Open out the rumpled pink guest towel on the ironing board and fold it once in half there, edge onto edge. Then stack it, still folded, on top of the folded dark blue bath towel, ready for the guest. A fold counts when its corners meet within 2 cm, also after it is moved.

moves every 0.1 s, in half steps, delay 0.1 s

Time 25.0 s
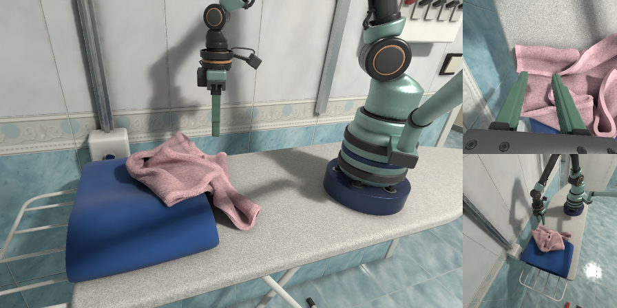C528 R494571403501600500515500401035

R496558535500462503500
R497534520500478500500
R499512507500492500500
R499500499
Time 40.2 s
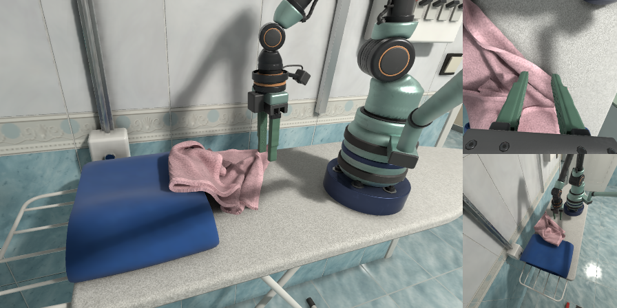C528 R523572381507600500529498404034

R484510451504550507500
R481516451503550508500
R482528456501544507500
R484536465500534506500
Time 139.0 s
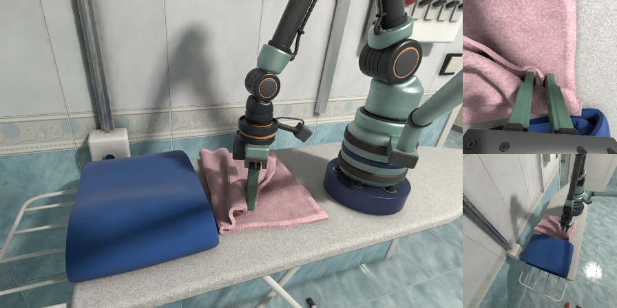C528 R514588361500600500495500400017

hold
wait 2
R500474500
R500452500500502500500
R500462500500504500500
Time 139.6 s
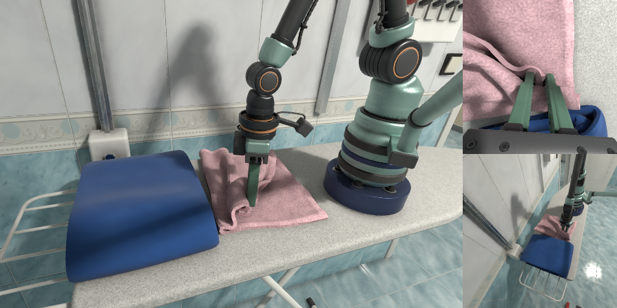C528 R514583361500600500494500400017

R500482500500508500500
R500494500500520500500
R501496501500534500503
R501498501500548500500
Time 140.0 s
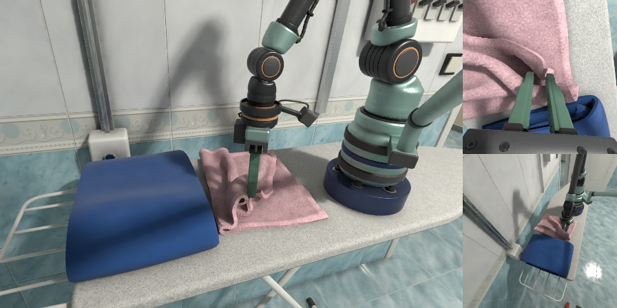C528 R514580361500600500480500402020

R501498501500560500500
R503500500500572500500
R504500501500584500504
R504500501500598500500
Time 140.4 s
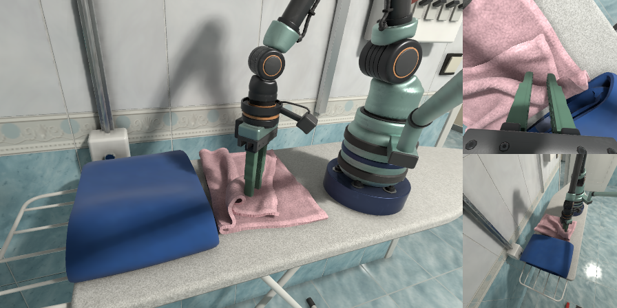C528 R514580361500600500433500426024

R504500501500604500500
R503500500500594500500
R501500501500578500500
R501500501500546500500
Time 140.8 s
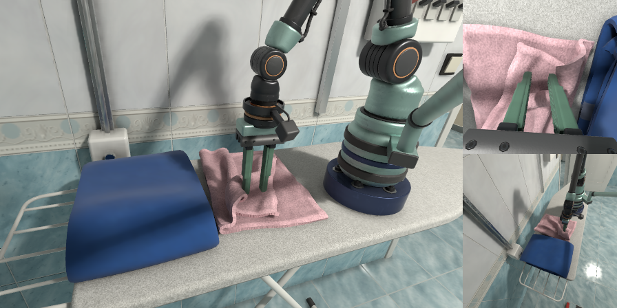C528 R515580361500600500401500486024

hold
hold
hold
hold
R504502496500478500503
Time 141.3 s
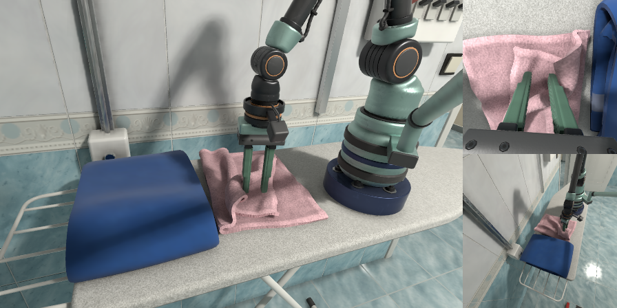C528 R515580361500600500400500493024

R507504493500454500504
R511506491500438500500
R514506491500430500500
R516508490501426499500
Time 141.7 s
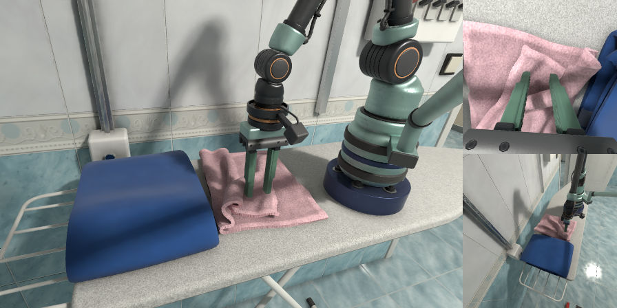C528 R517581360500600500412500452028

R516508490500424497500
R516508490500422500500
R514508491500424500504
R513508490500424500500
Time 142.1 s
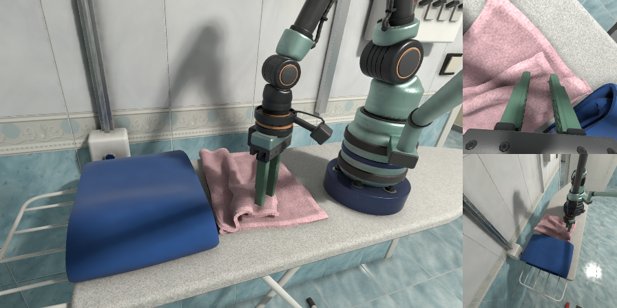C528 R521583357500600500452500412028

R516508490500426500500
R513506493500438500500
R508504494501450499500
R506502497501472499500
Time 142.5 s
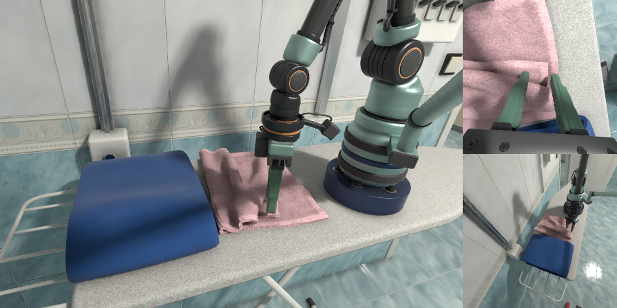C528 R523585356500600500498500400032

hold
R500500500500500500500
hold
R500502500
R503510500503502494500
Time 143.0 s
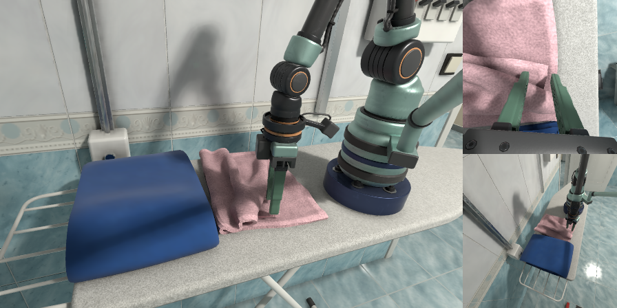C528 R524585355501600500502500400032

R503520500506504489500
R503524500507504487500
R506524500506504489500
R503514500
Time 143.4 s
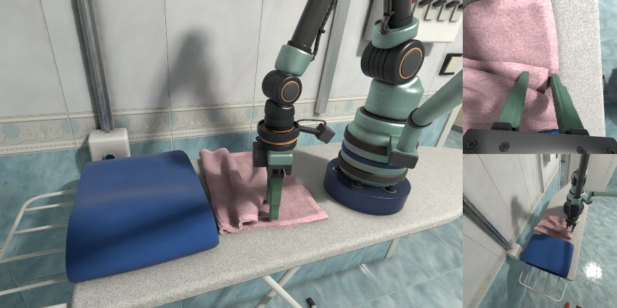C528 R524589355509600504499504400032

R500504500501502499500
R500500500
R500500500500500500500
hold
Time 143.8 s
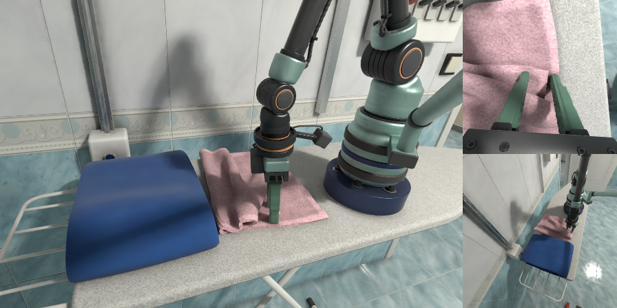C528 R525590355510599505498505400032

R500502500
hold
R500502500
R500502500
hold
R500502500500500500490
R501504501500500500490
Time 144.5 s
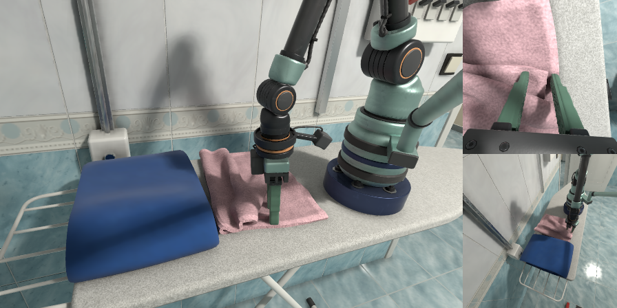C528 R525591355510599505498505400033

R501502501500500500490
R499500501500500500490
R499502501500500500490
R500502500500500500490
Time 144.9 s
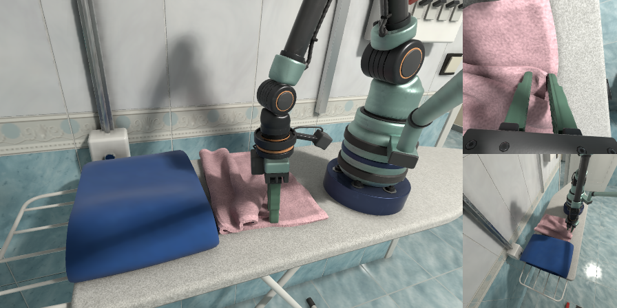C528 R525591355510599505498505400017

R500502500
R500502503500500500503
R500502503500500500493
R500502500500500500493
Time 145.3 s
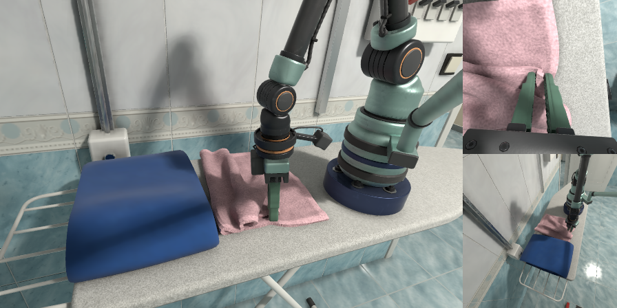C528 R525591355510599505498505400008

R500502500
hold
hold
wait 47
R500486503499498504500
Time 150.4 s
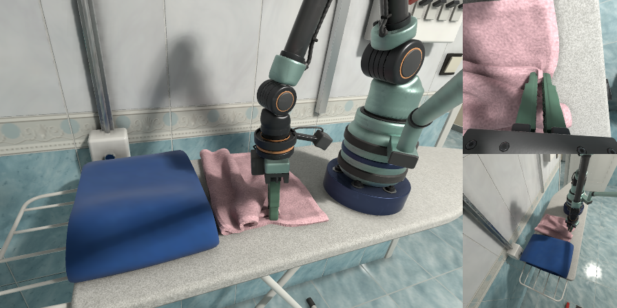C528 R525591355510599505498505400007

R501472504494496508500
R507462507496494507500
R511458508497492503500
R516456507500490497500
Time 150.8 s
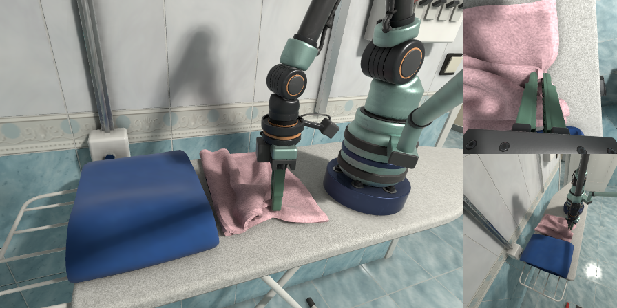C528 R526583356505600502503502400007

R521456507501492493500
R521464507504492490500
R518472507504494487500
R511484503503496492500
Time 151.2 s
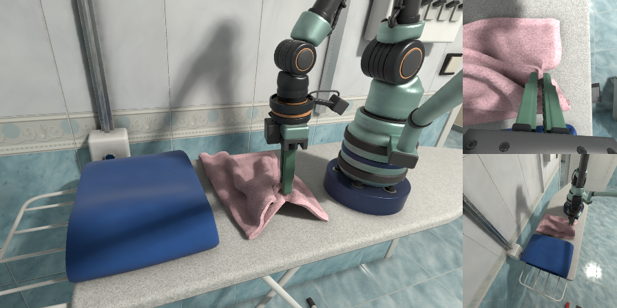C528 R530575358512599505508504400007

hold
hold
hold
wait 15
R494508497500502503500
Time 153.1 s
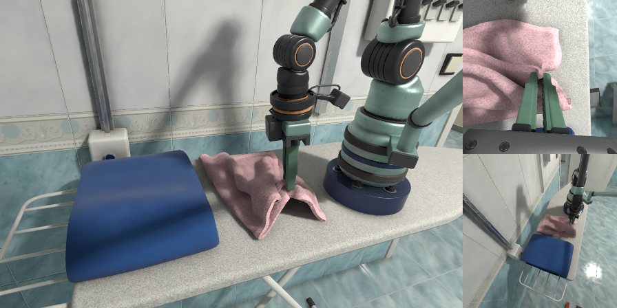C528 R531574358513599506509505401007

R489518494497504506500
R484526490497504508500
R483530489497506508500
R484532487497506508500
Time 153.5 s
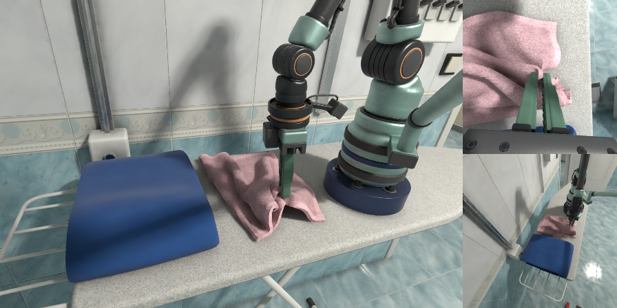C528 R528580356508600504505503400007

R484532487497504508500
R484532487497504508500
R487530487497502508500
R490526490496502507500
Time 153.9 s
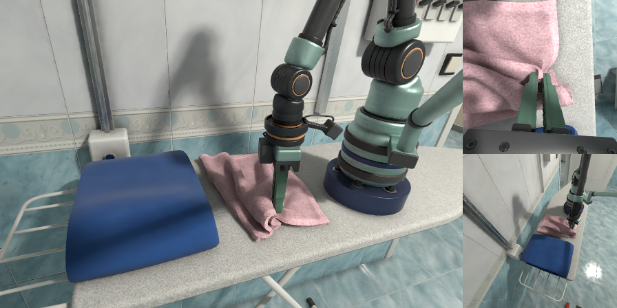C528 R525587353502600501503501400007

R491520492
hold
R499504499499500501500
hold
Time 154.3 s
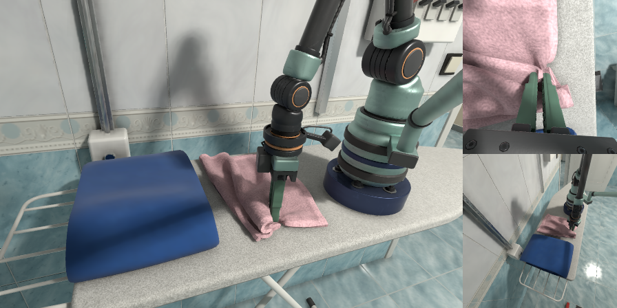C528 R524589352501600500502500400007

hold
R499500499500500500504
R499500499500500500515
R499500499
hold
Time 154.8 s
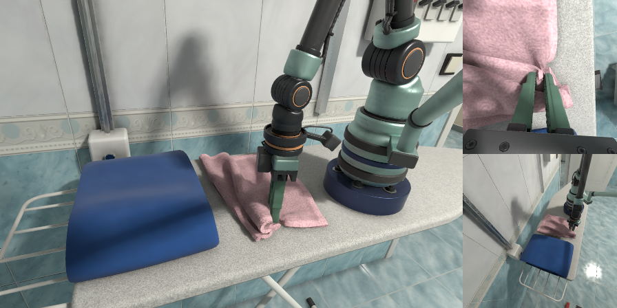C528 R524589352500600500502500400021

hold
R501476501
R501452501
R500452500500506500500
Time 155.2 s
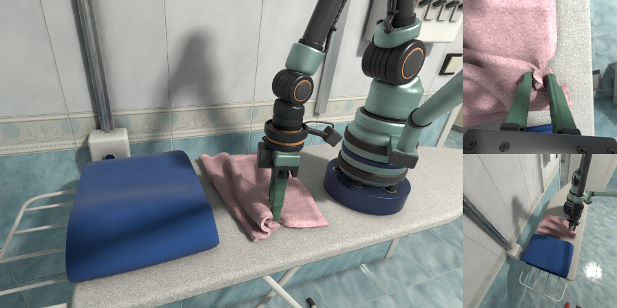C528 R524584352500600500502500400022

R500464503500514500503
R501472504501532499500
R500476506501552499505
R500482508501574499500
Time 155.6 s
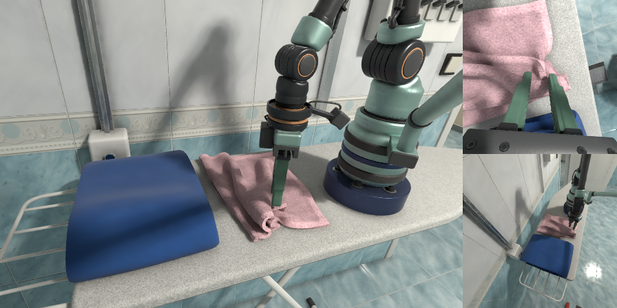C528 R524577353501600500478501402028

R501488510503586497500
R503492508503584497500
R501496507503572500500
R500498506501544499500
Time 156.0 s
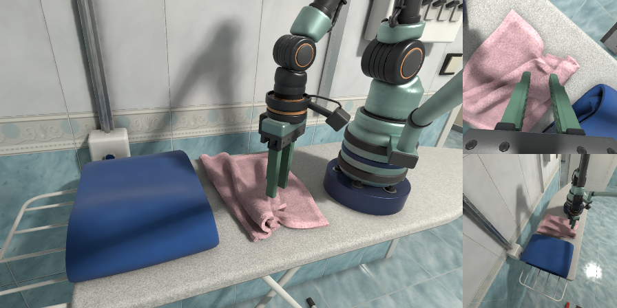C528 R525575355502600501427503432028

R500500503500514500503
R500500500500502500500
hold
hold
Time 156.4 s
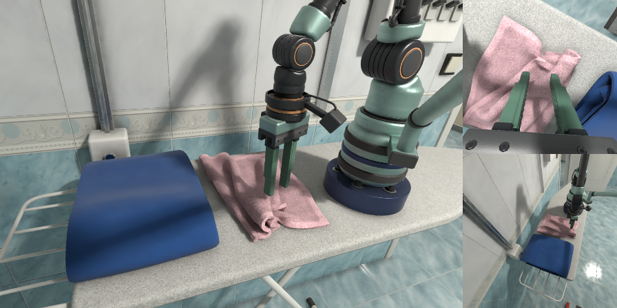C528 R525575355503600501422503437031

hold
R494500489499476501504
R487500476497450503509
R483500469497434503500
R482502470499426501503
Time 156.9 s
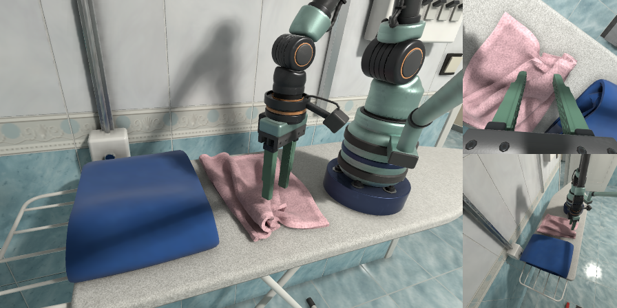C528 R523575352502600501435502424040

R482500470499422501500
R483500475499420501500
R483508477499420501500
R484516482500424500500
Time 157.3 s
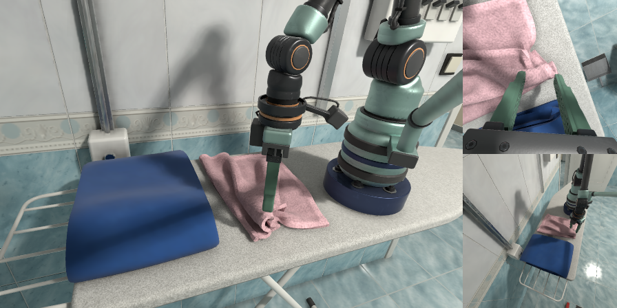C528 R519575346500600500494500400043

R487522487500434500500
R490524493500448500500
R494514497500470500500
R499504499
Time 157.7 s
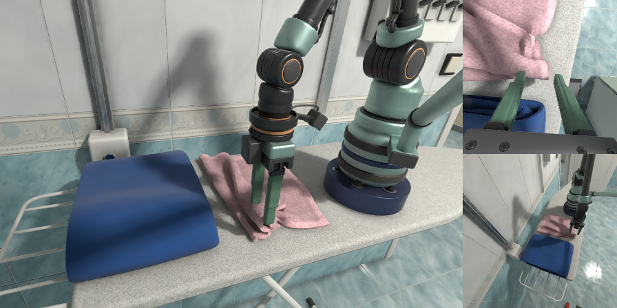C528 R516580343501600500538500408043

hold
hold
R500500500500524500500
R501502499500548500500
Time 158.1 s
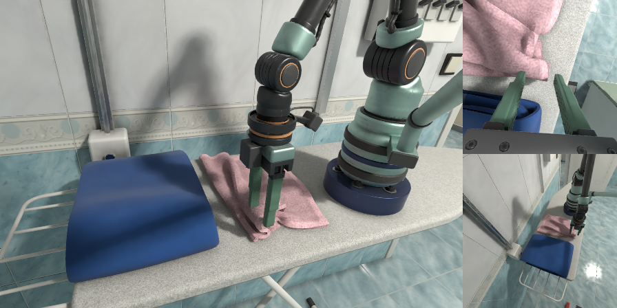C528 R516580343500600500540500408043

R503502497500562500500
R503502497500572500503
R500502497500576500500
R501502496500576500500
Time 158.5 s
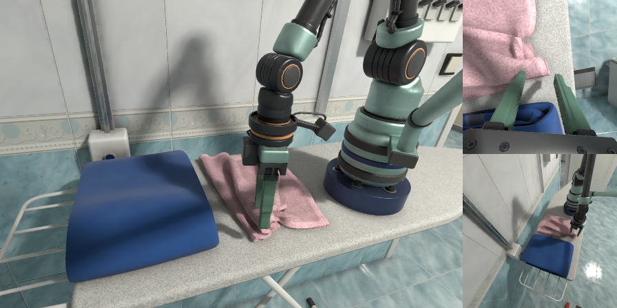C528 R517580342500600500489500401043

R501502496500576500500
R503502497500578500500
R503502497500578500500
R501502496500574500500
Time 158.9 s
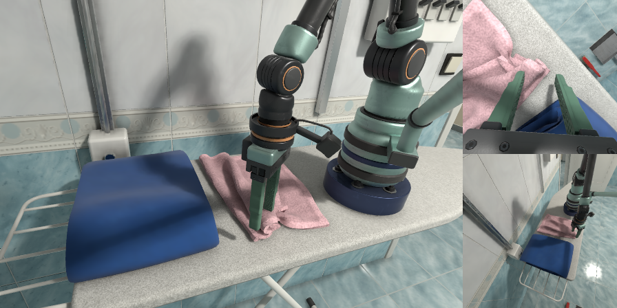C528 R517581341500600500437500422046

R500502497500564500500
R501502499500550500500
R501502499500530500500
hold
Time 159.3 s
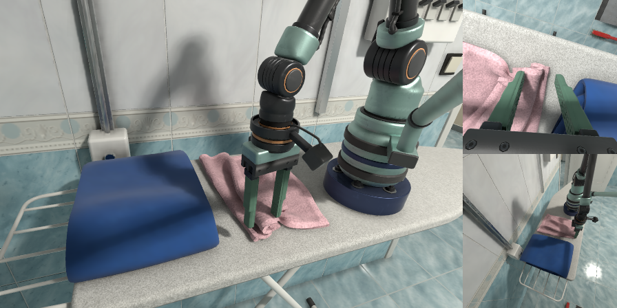C528 R517581341500600500410500456046

hold
hold
R504500487500502500500
R507504476500506500500
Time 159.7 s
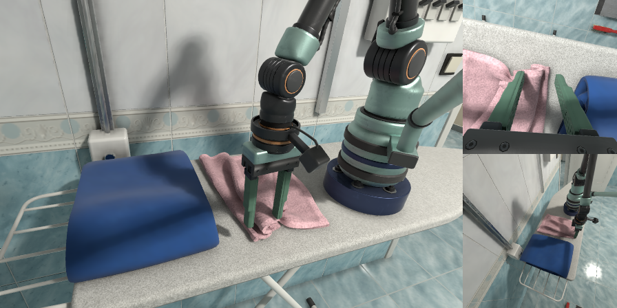C528 R518581340500600500409500458046

R507514476
R506522483499502501500
R503532492
R503540497
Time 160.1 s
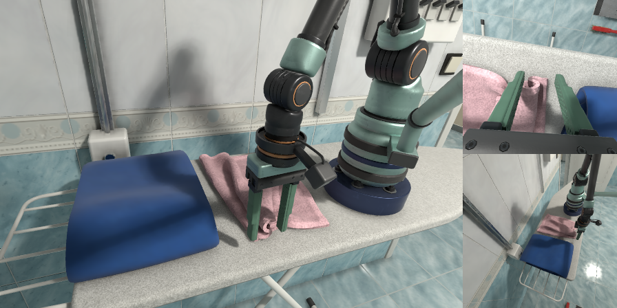C528 R519586336500600500408500461046

R499534504
R496522510500500500500
R494510514
R493504518
